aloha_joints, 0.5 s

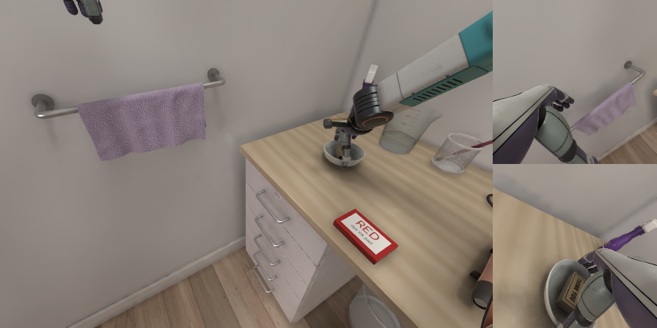R joints -17 125 -20 105 56 -32 95, 461 -572 818, -7 -8 -99, 76 -65 0, 93, tips 15 -16 119, 21 111 115, 4 113 119, -12 110 117, -29 102 98. L joints 110 5 -52 79 55 -116 56, 572 -41 1187, 0 0 -100, -100 0 0, 93, tips 15 10 122, 21 -103 119, 4 -105 123, -13 -106 119, -28 -102 98. Torso joints 288. Camera 149 -44 1204, 67 -39 -63, -50 -86 0
[1.915, 0.094, -0.905, 1.371, 0.959, -2.019, 0.981, 1.00, 0.015, 0.010, 0.122, 0.021, -0.103, 0.119, 0.004, -0.105, 0.123, -0.013, -0.106, 0.119, -0.028, -0.102, 0.098, -0.292, 2.174, -0.343, 1.840, 0.977, -0.555, 1.660, 1.00, 0.015, -0.016, 0.119, 0.021, 0.111, 0.115, 0.004, 0.113, 0.119, -0.012, 0.110, 0.117, -0.029, 0.102, 0.098, 0.288]

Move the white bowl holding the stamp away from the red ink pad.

[1.914, 0.094, -0.905, 1.374, 0.959, -2.019, 0.982, 1.00, 0.015, 0.010, 0.122, 0.021, -0.103, 0.119, 0.004, -0.105, 0.123, -0.013, -0.106, 0.119, -0.028, -0.102, 0.098, -0.473, 2.295, -0.251, 1.611, 1.331, -0.424, 1.419, 1.00, 0.015, -0.005, 0.122, 0.021, 0.103, 0.118, 0.004, 0.107, 0.120, -0.013, 0.106, 0.119, -0.029, 0.102, 0.099, 0.288]
